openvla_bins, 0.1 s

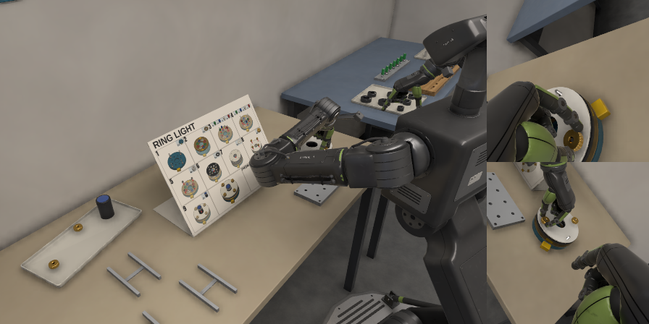R 549 -183 1291, 1 84 54, -98 -11 18, 72, tips 15 -12 123, 15 105 124, 7 44 75, -10 40 67, -21 39 59. L 297 -58 1351, 2 83 56, -15 56 -82, 2, tips 3 -34 125, 27 -58 126, 7 -45 73, -10 -40 65, -21 -40 59. Base. Camera 1614, -2 -83 -55

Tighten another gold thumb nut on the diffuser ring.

128 128 128 128 128 128 190 128 128 128 128 128 128 128 128 128 128 128 128 128 128 128 128 128 128 128 128 128 7 127 129 128 130 127 128 128 128 128 128 128 128 128 128 128 128 128 128
